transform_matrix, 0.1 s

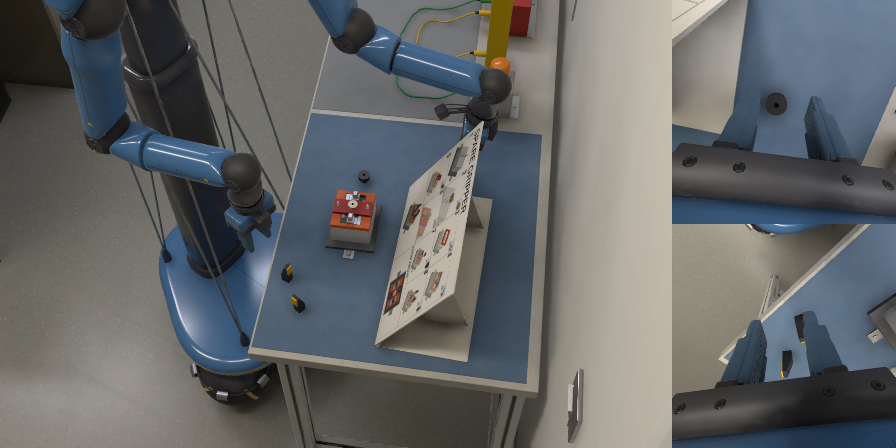R 309 -157 130, 0 0 -100, 4 100 0, 38. L 488 332 73, -17 -15 -97, -52 85 -4, 46. Base. Camera 1196 -787 1682, -41 40 -82, 75 65 -6
right matrix: -0.999 0.036 -0.005 0.309 0.036 0.999 0.000 -0.157 0.005 0.000 -1.000 0.130; gripper: 0.038
left matrix: -0.837 -0.521 -0.170 0.488 -0.499 0.853 -0.154 0.332 0.225 -0.043 -0.973 0.073; gripper: 0.046
base: 0.000 0.000 0.000

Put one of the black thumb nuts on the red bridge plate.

right matrix: -0.976 -0.216 -0.005 0.330 -0.216 0.976 -0.001 -0.160 0.005 0.000 -1.000 0.125
left matrix: -0.838 -0.514 -0.186 0.502 -0.500 0.858 -0.119 0.333 0.221 -0.007 -0.975 0.050
